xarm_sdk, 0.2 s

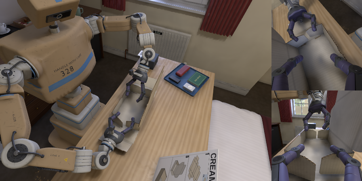R 463 -104 77, -2 100 -5, 100 2 1, 62, tips 0 -38 146, 0 40 148. L 450 12 109, -4 -63 -78, -91 34 -23, 66, tips 0 42 146, 0 -41 147. Base. Camera 644 -485 736, -23 64 -73, 91 41 7
right.set_servo_cartesian([462.6, -104.3, 76.6, 170.5, -87.0, 100.6])
right.set_gripper_position(417)
right.move_thumb(0.0, -38.0, 145.8)
right.move_index(0.0, 40.4, 147.7)
left.set_servo_cartesian([450.0, 11.7, 108.9, -163.3, -35.8, -120.5])
left.set_gripper_position(447)
left.move_thumb(0.0, 41.5, 146.3)
left.move_index(0.0, -41.4, 146.9)
base.move(0.0, 0.0, 0.0)

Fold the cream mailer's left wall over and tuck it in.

right.set_servo_cartesian([462.0, -104.4, 70.0, 184.3, -86.9, 86.8])
right.set_gripper_position(457)
right.move_thumb(0.0, -44.0, 145.8)
right.move_index(0.0, 41.4, 146.7)
left.set_servo_cartesian([446.6, 59.3, 113.4, -152.8, -26.5, -147.1])
left.set_gripper_position(443)
left.move_thumb(0.0, 41.2, 146.3)
left.move_index(0.0, -41.3, 146.9)
base.move(0.2, -0.1, 0.0)
